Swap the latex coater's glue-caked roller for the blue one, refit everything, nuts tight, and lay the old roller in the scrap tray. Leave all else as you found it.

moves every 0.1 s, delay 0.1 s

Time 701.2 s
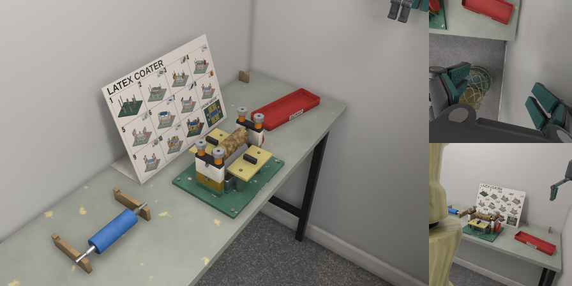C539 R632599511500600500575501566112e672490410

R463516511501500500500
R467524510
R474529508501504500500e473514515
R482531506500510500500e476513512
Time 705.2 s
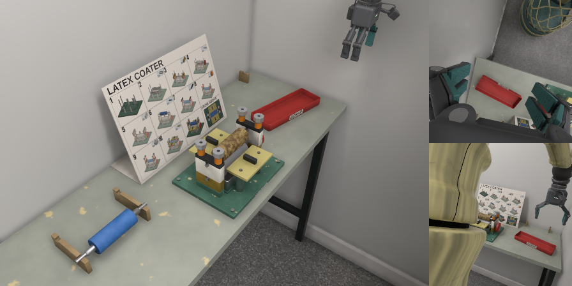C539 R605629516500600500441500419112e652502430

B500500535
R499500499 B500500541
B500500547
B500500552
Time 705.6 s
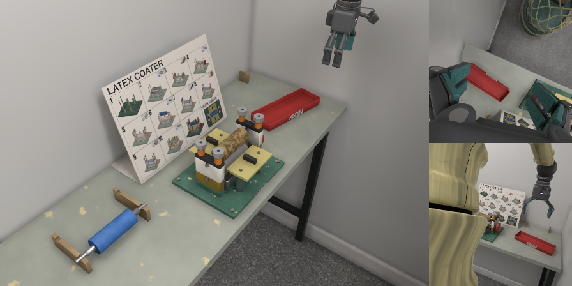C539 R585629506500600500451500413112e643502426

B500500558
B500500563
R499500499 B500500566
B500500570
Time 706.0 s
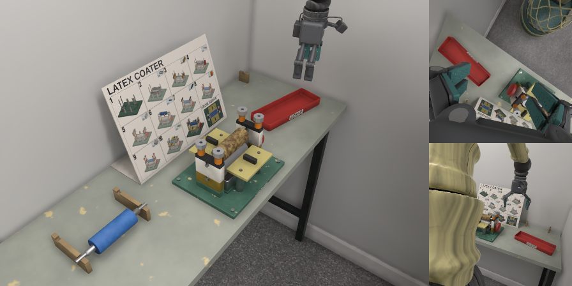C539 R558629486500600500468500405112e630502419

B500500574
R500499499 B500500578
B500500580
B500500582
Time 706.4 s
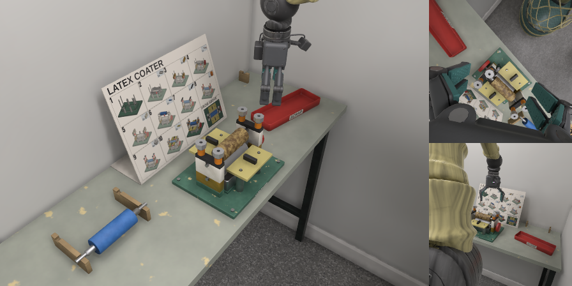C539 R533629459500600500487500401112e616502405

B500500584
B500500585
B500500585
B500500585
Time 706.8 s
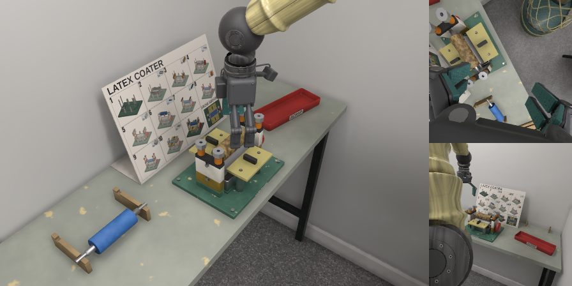C539 R508629414500600500515500401112e603502387

B500500585
B500500584
B500500582
B500500580
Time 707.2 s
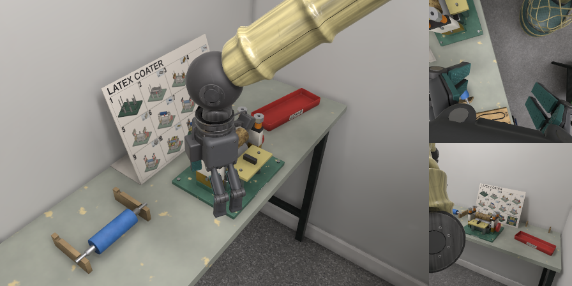C539 R497629368500600500539500408112e596502366

B500500578
B500500575
B500500571
B500500567
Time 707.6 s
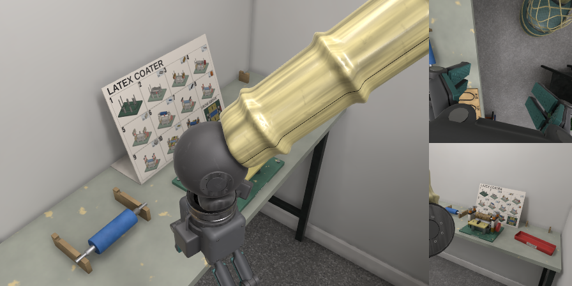C539 R497629325500600500560500420112e594502346

B500500563
B500500558
B500500553
R500500501 B500500548
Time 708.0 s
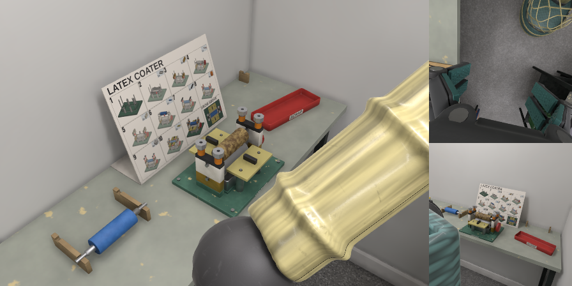C539 R505629291500600500573500432112e596502329

B500500542
B500500536
R500499501 B500500530
B500500523
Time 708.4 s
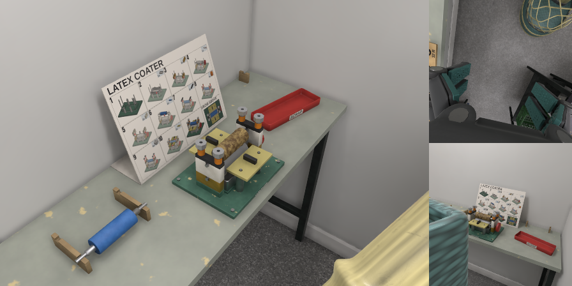C539 R513629270500600500581500441112e599502318

R500500501 B500500516
R499500502 B500500510
B501500504
R500500500 B507500501
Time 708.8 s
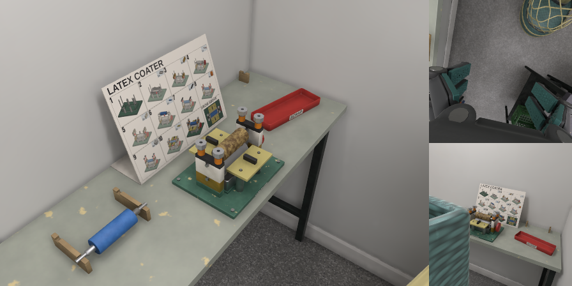C539 R516629264500600500584500445112e600502314

B518500499
B530500499
B541500499
B549500499
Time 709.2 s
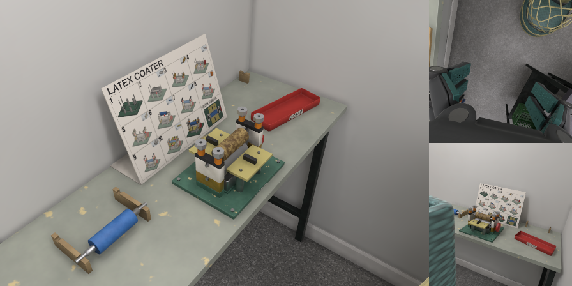C539 R509629257500600500584500445112e595502309

B556500500
B561500500
B563500499
B562500499
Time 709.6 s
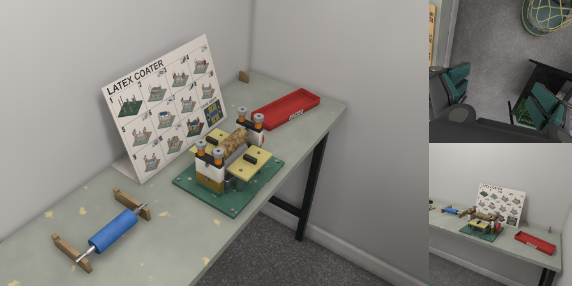C539 R492629239500600500583500445112e579502292

B558500500
B552500500
B545500500
B535500500
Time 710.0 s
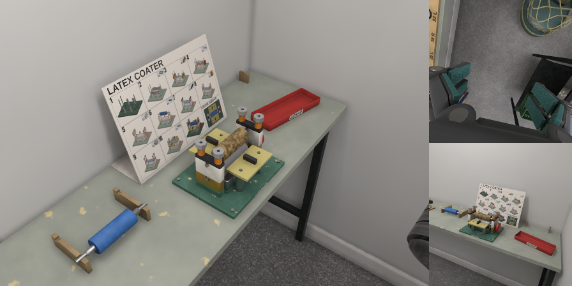C539 R474629223500600500583500445112e561502275

B523500500
hold
B502500496
B500500489
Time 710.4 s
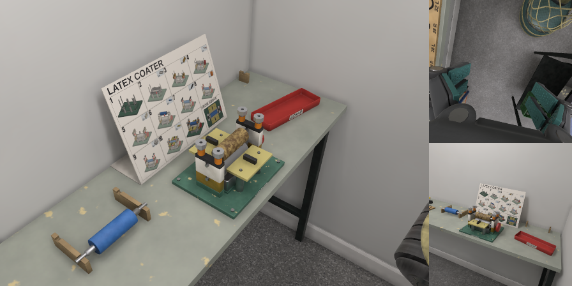C539 R469630217500600500583500445112e553502267

B500500480
R499501501 B499500472
B499500463
R501498502 B499500455
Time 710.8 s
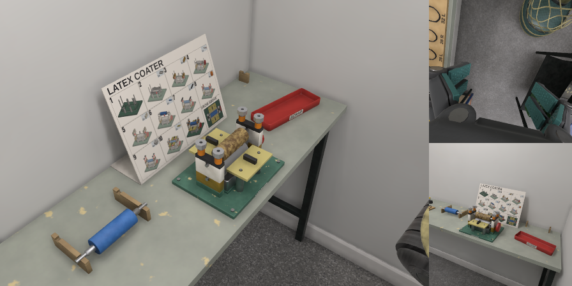C539 R463629229500600500579500439112e552502272

B499500448
R499501500 B500500442
B500500436
R500499501 B500500431
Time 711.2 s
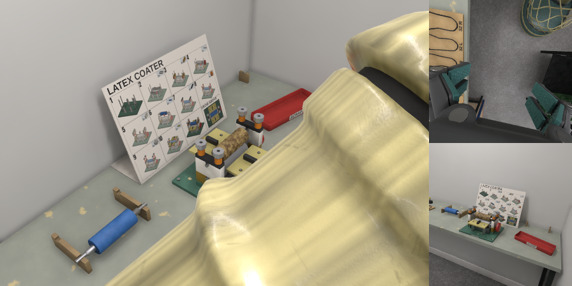C539 R455629253500600500570500429112e548502285

B500500426
B500500422
B500500419
R501500501 B500500418
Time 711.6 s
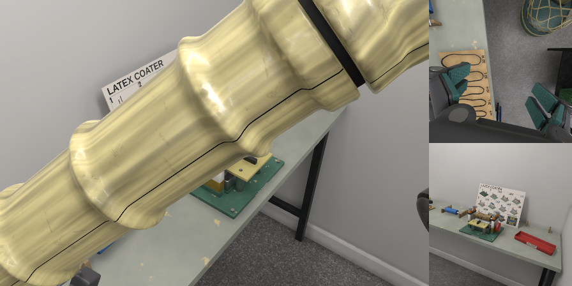C539 R449629294500600500553500415112e547502304

B500500418
B500500418
B500500418
B500500420
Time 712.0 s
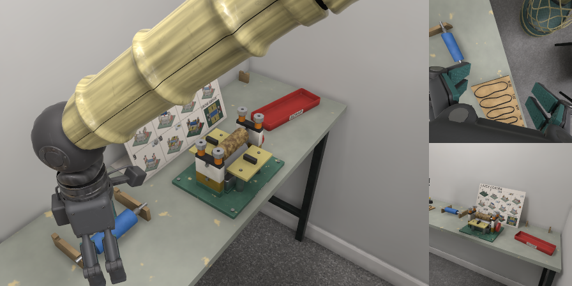C539 R455629345500600500528500404112e551502326

B500500424
B500500428
B500500432
R499500499 B500500438
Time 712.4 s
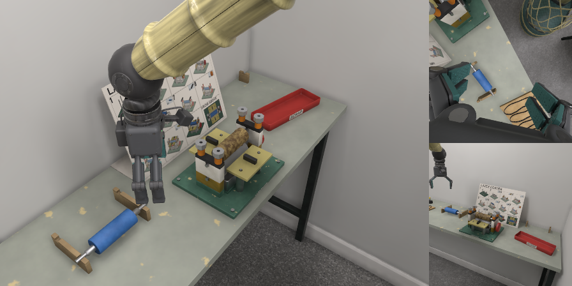C539 R469629385500600500505500400112e559502345

B500500444
B500500451
R500499498 B500500458
B500500466
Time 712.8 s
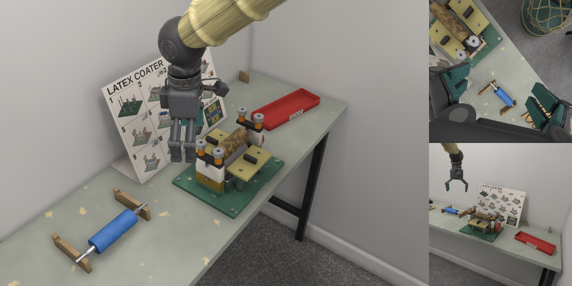C539 R483629408500600500491500400112e567502357

B500500474
R499500499 B500500483
R498500498 B500500492
R499500498
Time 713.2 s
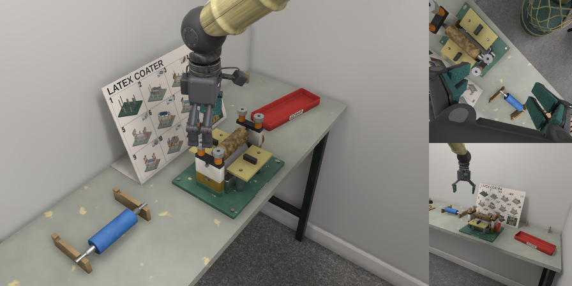C539 R493629420500600500482500402112e572502362

hold
hold
hold
R505495510500496500500
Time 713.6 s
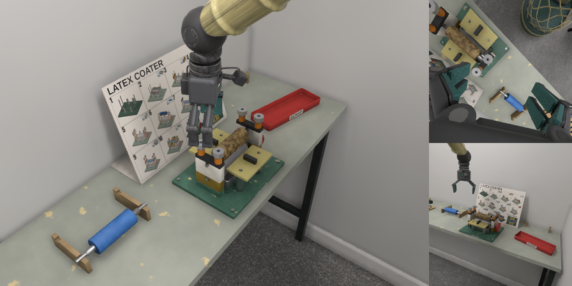C539 R493629420500600500482500402112e572502362

R511491521500493500500
R518493533500492500500
R522498540500491500500
R523500543500491500500e515496538
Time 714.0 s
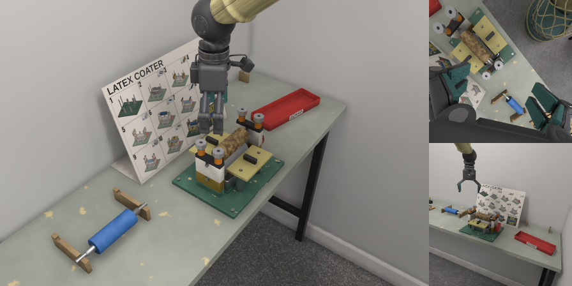C539 R498627430500600500492500400112e576500368

R523500544500491500500e516498538
R524500544500491500500e515499535
R522501540500492499500e514501532
R517504531501492499500
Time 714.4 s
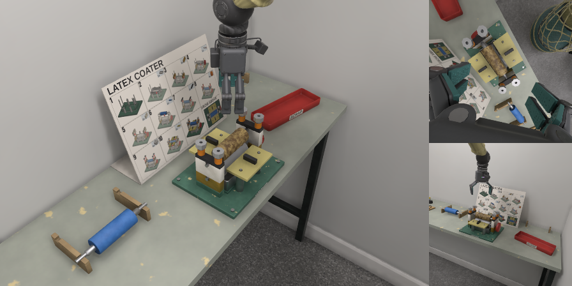C539 R508627449500600499506499400112e582499384

R512508521501492500500
R506505510501495500500
R502501503
hold
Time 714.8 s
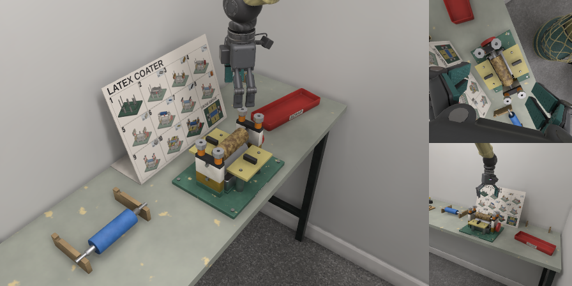C539 R513629457500600500515500401112e586500394

hold
hold
hold
R493500485500500500460
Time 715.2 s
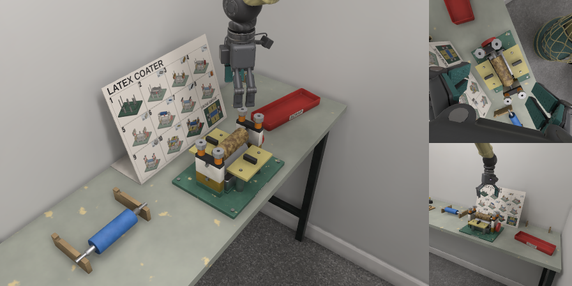C539 R513629457500600500515500401112e586500393

R485500469500500500460
R480499460500500500460e491498476
R480500458500501500460e491498477
R482504462500501500465e490500478
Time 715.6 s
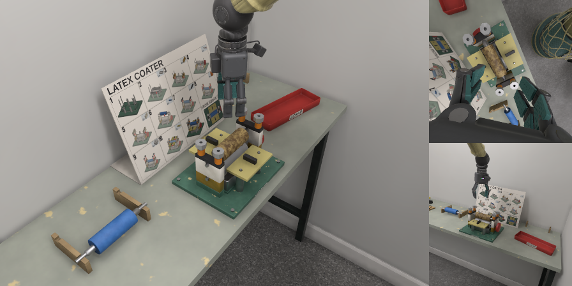C539 R506629444500600500515500401062e583500386

R484511467
R487524474
R491536483
R495542492
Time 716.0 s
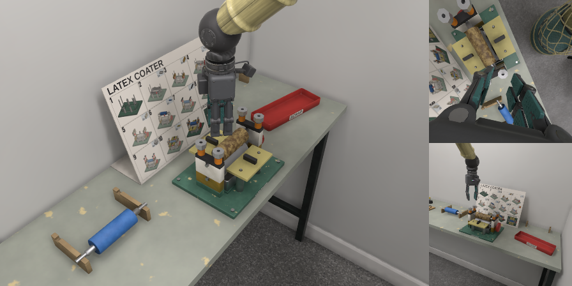C539 R500637431500600501514501401038e577501378

R499540498e481514514
R500529499
R501518499500501501500
R501509499
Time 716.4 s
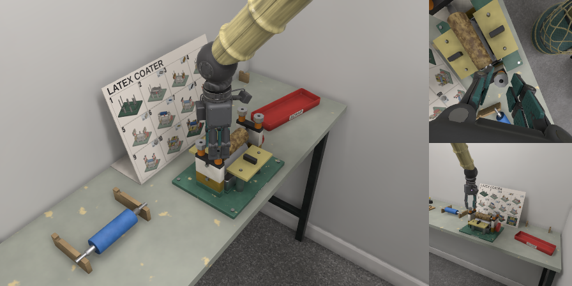C539 R499652430500600500514500401038e568507382

hold
hold
hold
R500499500
hold
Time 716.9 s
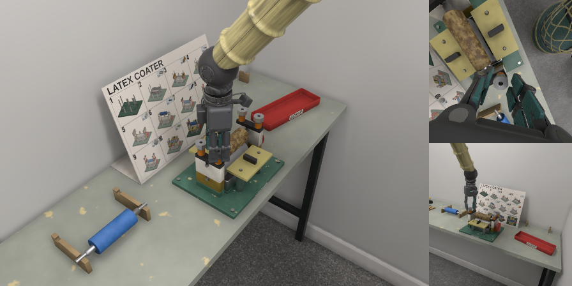C539 R499653430500600500513500401038e567508383

hold
R500499500
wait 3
R500500500500500500462
hold
hold
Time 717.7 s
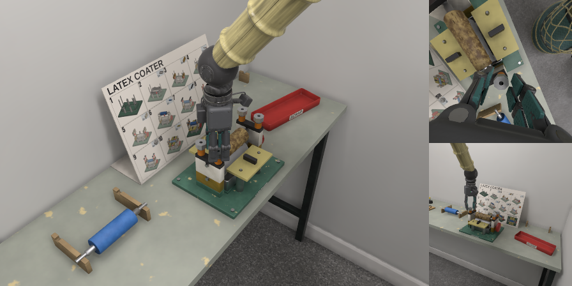C539 R499653430500600500513500401035e567508383

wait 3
R498499500
hold
hold
R499499499500475500500
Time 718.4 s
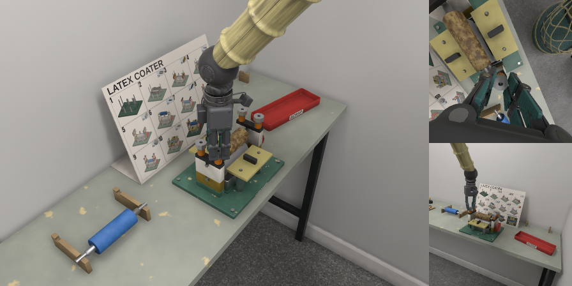C539 R499653430500600500513500401024e567508383

R499500499500450500500e520497538
R500500500499441500500
R500500500499440500500e525502550
R499500499499440500500
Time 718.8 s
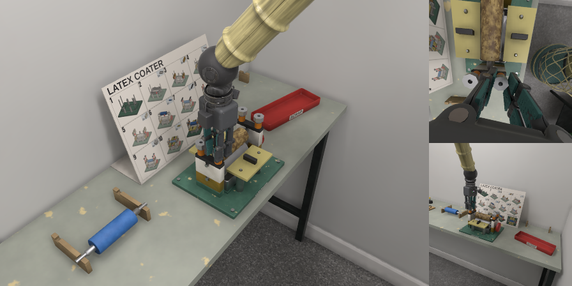C539 R500653430500600501573500432024e573507394

R500500500499441500500e525509551
R500500500498441499500
R500500500498441499500
R499500500499441499500e522519550
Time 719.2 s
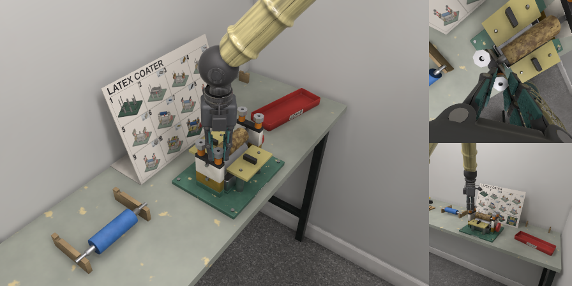C539 R500653430500600501599500514024e583510414

R499501499499440500500
R499501499499440500500
R499501499499441500500e518526544
R499501499499441500500
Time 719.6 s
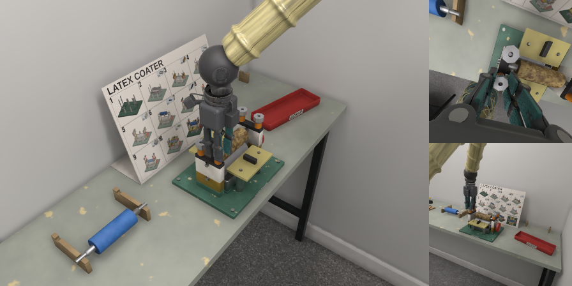C539 R500653430500600501560499580024e592518434

R499501499499441499500e515530540
R499501499499442499500
R499501499499443500500
R499501499499444500500e511529529
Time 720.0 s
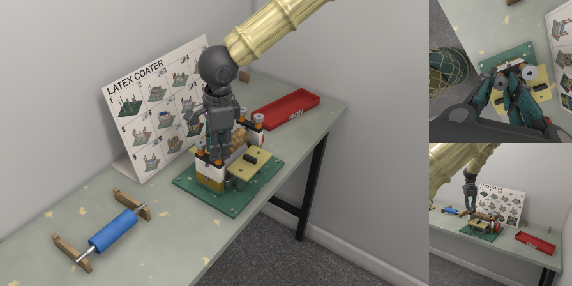C539 R500652430500600501466499594024e599530450

R499501499499444500500
R499501499499445500500
R499501498499446499500e506525520
R499501499499446499500
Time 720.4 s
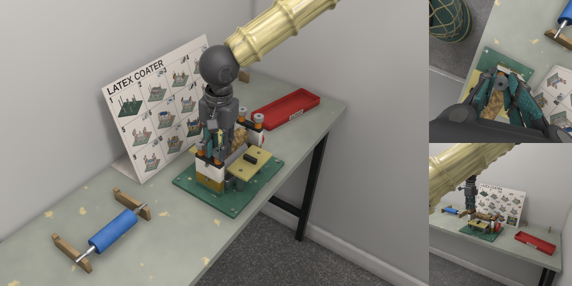C539 R500652430500600501412499547024e603540460

R499501499499446499500
R499501498499446499500e503522515
R498502498499446499500
R498502498499446499500
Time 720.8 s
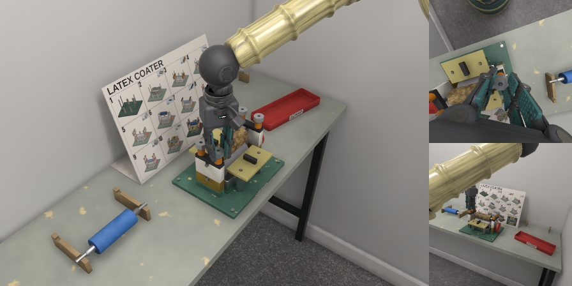C539 R500652430500600501409500459024e605550467

R499502498499446500500e502518510
R499502498499446500500
R499502498499447500500e501517509
R498502498499449500500
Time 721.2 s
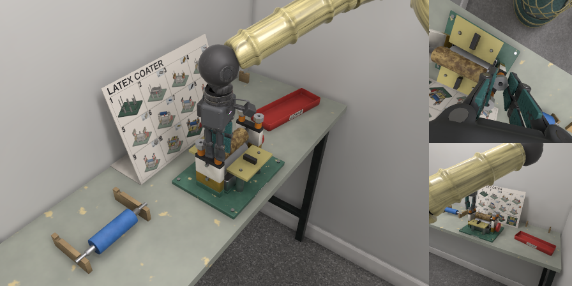C539 R500652430500600500467500406024e606556471

R498502498500464500500
R498502498500484500500
hold
hold
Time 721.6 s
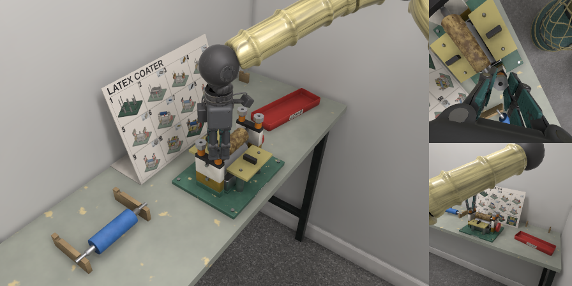C539 R500652430500600500509500400024e607560473

R499502499500500500514
R500502499500501500509e501504502
R500501499500502500500
R501500500500507500500
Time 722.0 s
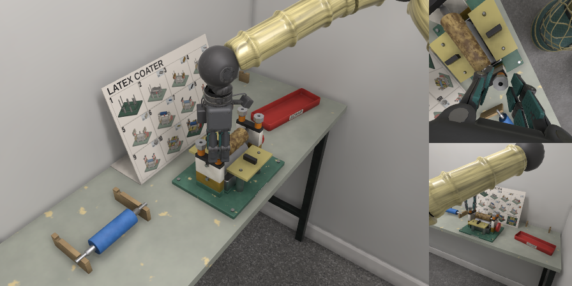C539 R499653430500600500508500400034e607561473

R501499500500525500500
R500499499500543500500
R500499499500552500500e498487493
R500500499500553500500
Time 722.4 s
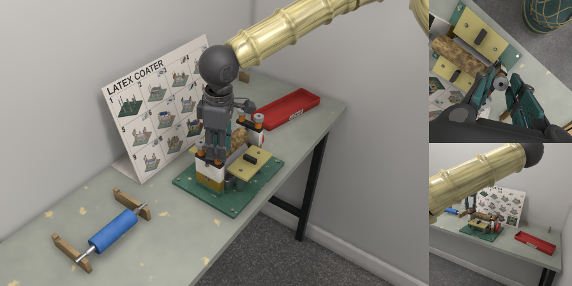C539 R500653431500600500464500407033e607558472

R500500499500553500500e498486492
R500499499500553500500
R500499499500553500500e497483489
R500499499501553500500
